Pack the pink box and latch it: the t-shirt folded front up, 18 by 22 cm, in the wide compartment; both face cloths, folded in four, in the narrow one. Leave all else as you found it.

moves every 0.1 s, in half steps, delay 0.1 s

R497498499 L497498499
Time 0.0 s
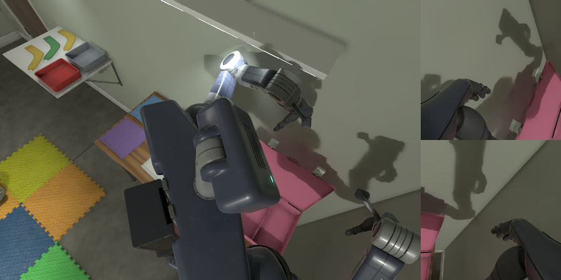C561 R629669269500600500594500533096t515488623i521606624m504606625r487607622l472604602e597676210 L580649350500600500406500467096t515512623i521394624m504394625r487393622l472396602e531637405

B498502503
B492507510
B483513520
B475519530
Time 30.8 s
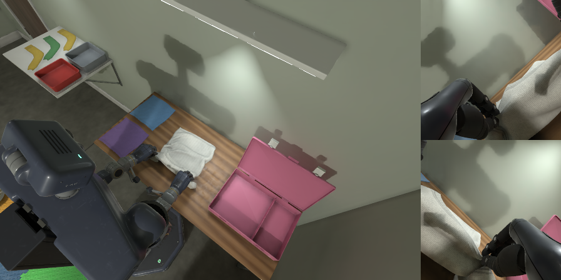C561 R482764341532585543537448577000t516540625i522551626m504549626r487547621l472549609e418724233 L438764374532584543437553444000t514461624i522449626m505450626r488454622l472451609e354725280

hold
R500500500 L500500500
hold
hold
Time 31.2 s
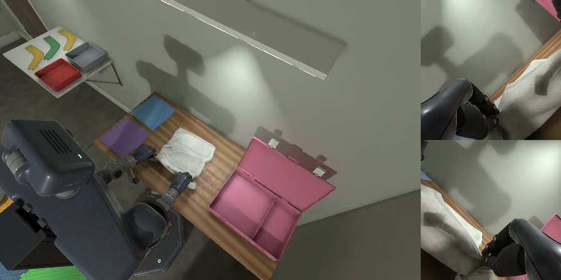C561 R481765340532585542537448577000t516540625i522551626m504549626r487547621l472549609e418723233 L438765374532585542436552444000t514461624i522449626m505450626r488454622l472451609e353725281

hold
hold
R501502502 L501502502
hold
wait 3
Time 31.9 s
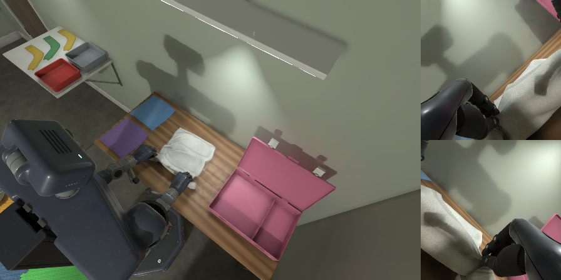C561 R482766341532585542537448577000t516540625i522551626m504549626r487547621l472549609e418724233 L438766374532585542436552444000t514461624i522449626m506450626r488454622l472451609e353725281

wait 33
R499502496 L499502498
R495506493 L496506495
R494512489 L491512488
R490518484 L488518483
R484526478 L484526478
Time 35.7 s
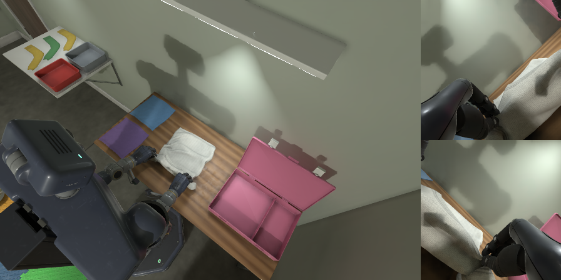C561 R481767339532585542537448577000t516540625i522551626m504549626r487547621l472549609e418723232 L437767373532585543436552444000t514461624i522449626m505450626r488454622l472451609e352724281

R480530473 L480530473
R479532471 L478532470
R476534470 L478534470
R476536470 L478534470
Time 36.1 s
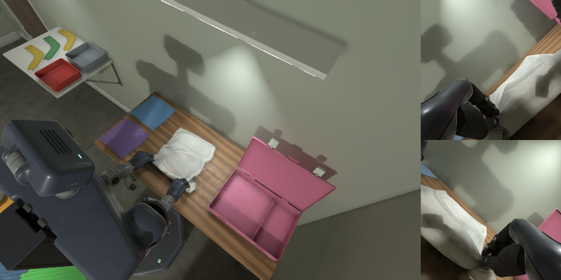C561 R477773334532585542537448577000t516540625i522551626m504549626r487547621l472549609e417718228 L433773367532585542436552444000t514461624i522449626m505450626r488454622l472451609e347720280

R478536470 L478534470
R478534470 L478534470
R479532471 L479532471
R483526476 L483526476
